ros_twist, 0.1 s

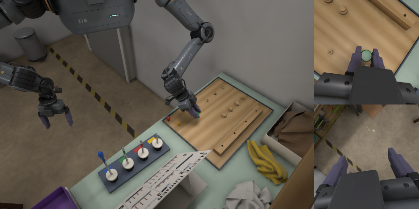R 303 -300 868, 25 -4 -97, -18 -98 0, 94. L 426 346 835, 37 50 -78, 80 -60 0, 24. Base. Camera 941 -3 1632, -61 17 -77, 30 95 -2

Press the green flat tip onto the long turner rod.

right_twist: {linear: {x: 0.000, y: 0.000, z: 0.000}, angular: {x: 0.00, y: 0.00, z: 0.00}}
right_gripper: {position: 0.094}
left_twist: {linear: {x: 0.107, y: -0.178, z: 0.086}, angular: {x: 0.02, y: -0.01, z: -0.31}}
left_gripper: {position: 0.000}
cmd_vel: {linear: {x: 0.000, y: 0.000}, angular: {z: 0.00}}
